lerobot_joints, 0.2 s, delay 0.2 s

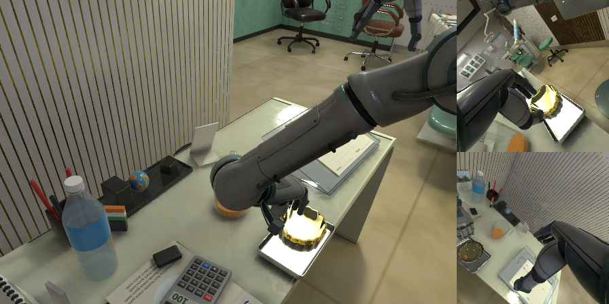R joints 117 22 121 83 40 131 170, 474 0 1262, 0 0 -100, 90 44 0, 93, tips 15 -10 122, 21 103 119, 4 105 123, -13 105 119, -28 101 98. L joints 151 3 -30 112 -154 99 -1, 422 244 934, 6 -25 -97, 0 97 -25, 36, tips 15 -22 122, 21 -73 123, 4 -73 123, -12 -73 119, -27 -75 108. Torso joints 730. Camera 110 644 1433, 66 -49 -57, -57 -82 3
{"right_j1.pos": 117.4, "right_j2.pos": 22.3, "right_j3.pos": 120.8, "right_j4.pos": 82.7, "right_j5.pos": 40.1, "right_j6.pos": 131.0, "right_j7.pos": 170.3, "right_grip.pos": 100, "right_thumb_x.pos": 14.8, "right_thumb_y.pos": -9.7, "right_thumb_z.pos": 122.0, "right_index_x.pos": 21.3, "right_index_y.pos": 103.4, "right_index_z.pos": 119.1, "right_middle_x.pos": 3.9, "right_middle_y.pos": 104.9, "right_middle_z.pos": 122.9, "right_ring_x.pos": -12.6, "right_ring_y.pos": 105.4, "right_ring_z.pos": 119.5, "right_little_x.pos": -28.4, "right_little_y.pos": 101.5, "right_little_z.pos": 98.4, "left_j1.pos": 151.3, "left_j2.pos": 3.3, "left_j3.pos": -29.7, "left_j4.pos": 111.8, "left_j5.pos": -154.2, "left_j6.pos": 98.6, "left_j7.pos": -0.8, "left_grip.pos": 39, "left_thumb_x.pos": 15.1, "left_thumb_y.pos": -22.0, "left_thumb_z.pos": 121.6, "left_index_x.pos": 21.0, "left_index_y.pos": -73.2, "left_index_z.pos": 122.6, "left_middle_x.pos": 4.0, "left_middle_y.pos": -72.8, "left_middle_z.pos": 122.9, "left_ring_x.pos": -12.5, "left_ring_y.pos": -73.4, "left_ring_z.pos": 119.2, "left_little_x.pos": -27.3, "left_little_y.pos": -75.4, "left_little_z.pos": 107.5, "t1.pos": 730.3}

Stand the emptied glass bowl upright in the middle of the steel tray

{"right_j1.pos": 117.4, "right_j2.pos": 22.3, "right_j3.pos": 120.8, "right_j4.pos": 82.7, "right_j5.pos": 40.1, "right_j6.pos": 131.0, "right_j7.pos": 170.3, "right_grip.pos": 100, "right_thumb_x.pos": 14.8, "right_thumb_y.pos": -9.7, "right_thumb_z.pos": 122.0, "right_index_x.pos": 21.3, "right_index_y.pos": 103.4, "right_index_z.pos": 119.1, "right_middle_x.pos": 3.9, "right_middle_y.pos": 104.9, "right_middle_z.pos": 122.9, "right_ring_x.pos": -12.6, "right_ring_y.pos": 105.3, "right_ring_z.pos": 119.5, "right_little_x.pos": -28.4, "right_little_y.pos": 101.5, "right_little_z.pos": 98.4, "left_j1.pos": 151.5, "left_j2.pos": 3.3, "left_j3.pos": -29.7, "left_j4.pos": 111.5, "left_j5.pos": -154.6, "left_j6.pos": 99.1, "left_j7.pos": -0.6, "left_grip.pos": 39, "left_thumb_x.pos": 15.0, "left_thumb_y.pos": -22.1, "left_thumb_z.pos": 121.6, "left_index_x.pos": 21.1, "left_index_y.pos": -73.2, "left_index_z.pos": 122.6, "left_middle_x.pos": 4.4, "left_middle_y.pos": -72.8, "left_middle_z.pos": 122.8, "left_ring_x.pos": -12.4, "left_ring_y.pos": -73.9, "left_ring_z.pos": 119.9, "left_little_x.pos": -27.4, "left_little_y.pos": -75.4, "left_little_z.pos": 107.1, "t1.pos": 730.2}
